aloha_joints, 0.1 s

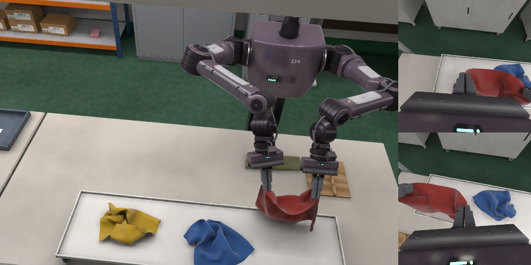R joints 117 28 -110 90 -58 -2 -43, 650 -71 1111, 55 17 -82, 30 -96 0, 3. L joints 101 26 -87 84 -76 -25 -35, 672 87 1117, 64 0 -76, 0 -100 0, 3. Torso joints 750. Base. Camera 1409 -264 2130, -69 -4 -72, -9 100 3
[1.757, 0.445, -1.521, 1.459, -1.324, -0.441, -0.619, 0.03, 2.039, 0.486, -1.917, 1.571, -1.012, -0.035, -0.750, 0.03, 0.750, 0.000, 0.000, 0.000]

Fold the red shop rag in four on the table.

[1.863, 0.477, -1.603, 1.572, -1.342, -0.363, -0.506, 0.04, 2.080, 0.553, -1.898, 1.658, -1.016, -0.010, -0.780, 0.05, 0.751, 0.000, 0.000, 0.000]
